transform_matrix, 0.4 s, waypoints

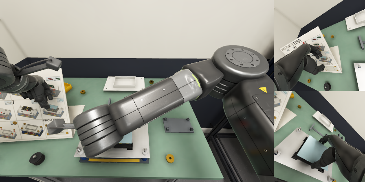R 351 88 110, 1 0 -100, 100 0 1, 85, tips 15 -4 125, 24 96 125, 6 97 125, -10 42 56, -22 41 51. L 409 326 195, -2 4 -100, -87 -50 0, 28, tips 15 -25 124, 24 -68 125, 7 -68 125, -10 -40 66, -21 -39 60. Base. Head 1 35. Camera 139 4 489, 75 1 -66, 1 -100 0
right matrix: -0.002 1.000 0.012 0.351 1.000 0.002 -0.002 0.088 -0.002 0.012 -1.000 0.110; gripper: 0.085; thumb: 0.015 -0.004 0.125; index: 0.024 0.096 0.125; middle: 0.006 0.097 0.125; ring: -0.010 0.042 0.056; little: -0.022 0.041 0.051
left matrix: 0.499 -0.866 -0.015 0.409 -0.866 -0.499 0.036 0.326 -0.038 -0.005 -0.999 0.195; gripper: 0.028; thumb: 0.015 -0.025 0.124; index: 0.024 -0.068 0.125; middle: 0.007 -0.068 0.125; ring: -0.010 -0.040 0.066; little: -0.021 -0.039 0.060
base: 0.000 0.000 0.000
head: 0.013 0.609

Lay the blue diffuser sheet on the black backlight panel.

right matrix: -0.002 1.000 0.009 0.349 1.000 0.002 0.000 0.089 0.000 0.009 -1.000 0.096; gripper: 0.071; thumb: 0.015 0.014 0.127; index: 0.023 0.088 0.127; middle: 0.006 0.088 0.125; ring: -0.011 0.043 0.056
left matrix: 0.499 -0.867 -0.014 0.409 -0.866 -0.499 0.036 0.326 -0.039 -0.006 -0.999 0.195; middle: 0.007 -0.068 0.126
